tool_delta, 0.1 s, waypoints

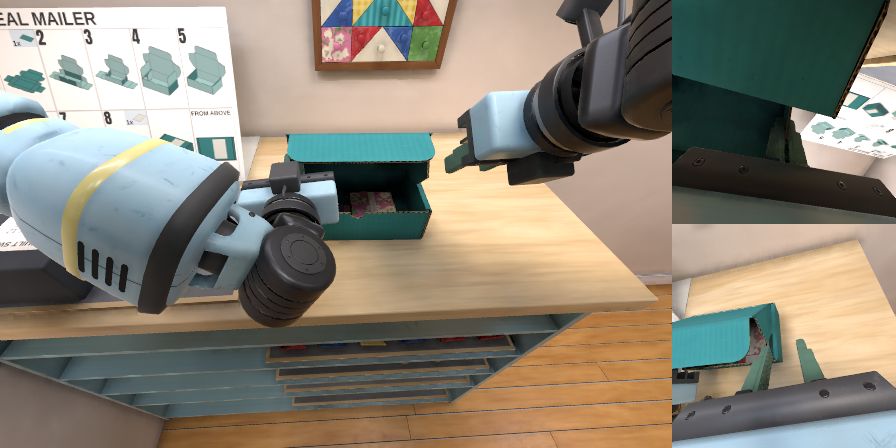R 166 179 280, -7 75 65, 99 0 10, 34. L -64 218 339, -9 6 99, -99 7 -9, 2. Base. Head -3 46. Camera 1179, 0 72 70, 100 0 0

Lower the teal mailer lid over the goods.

R535502491499480501500 L500500500500500500498 B500501500 E502499
